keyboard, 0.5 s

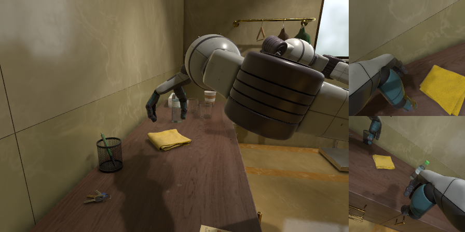R 338 194 1035, 0 100 0, -96 0 27, 30, tips 21 33 153, 30 83 155, 6 83 154. L -22 229 786, 1 100 1, 100 -1 8, 90, tips 21 -3 153, 30 -113 155, 6 -113 155. Camera 387, 0 28 96, 100 0 0

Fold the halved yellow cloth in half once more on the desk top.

esc
